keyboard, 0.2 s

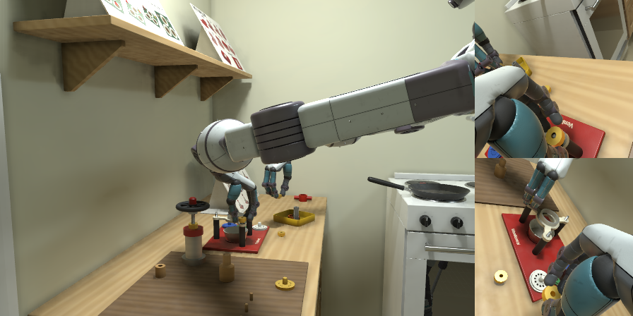R 157 313 1486, 0 100 0, -86 0 -51, 17, tips 22 39 153, 33 77 154, 9 75 154. L 13 342 1250, -1 100 -2, -78 -2 -63, 32, tips 21 -32 153, 33 -84 154, 9 -84 155. Base. Camera 457, 0 12 99, 100 1 0

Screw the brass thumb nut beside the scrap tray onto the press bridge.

R> x15 L> q18
